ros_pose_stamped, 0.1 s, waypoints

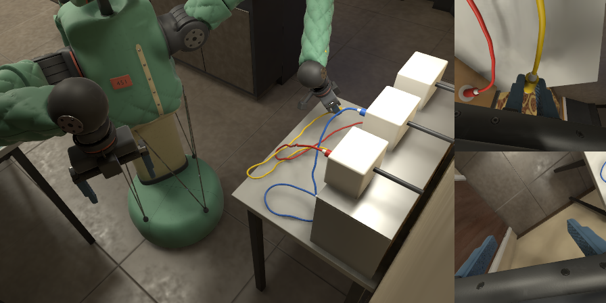R 726 -136 413, 0 0 -100, 0 100 0, 110. L 510 595 74, 12 49 -87, -97 24 0, 18. Base. Camera 1216 -79 974, -62 22 -76, 44 89 -10
right_pose: {position: {x: 0.7264, y: -0.1356, z: 0.4128}, orientation: {x: 0.000, y: -1.000, z: 0.001, w: 0.001}}
right_gripper: {position: 0.1100}
left_pose: {position: {x: 0.5103, y: 0.5950, z: 0.0737}, orientation: {x: -0.597, y: 0.759, z: 0.159, w: 0.204}}
left_gripper: {position: 0.0181}
base: {forward: 0.0000, left: 0.0000, turn_left: 0.000}

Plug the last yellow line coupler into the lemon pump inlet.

right_pose: {position: {x: 0.7275, y: -0.1349, z: 0.4123}, orientation: {x: 0.000, y: -1.000, z: 0.001, w: 0.001}}
left_pose: {position: {x: 0.5142, y: 0.5953, z: 0.1251}, orientation: {x: -0.522, y: 0.813, z: 0.139, w: 0.218}}
left_gripper: {position: 0.0005}
base: {forward: -0.0001, left: -0.0008, turn_left: 0.000}
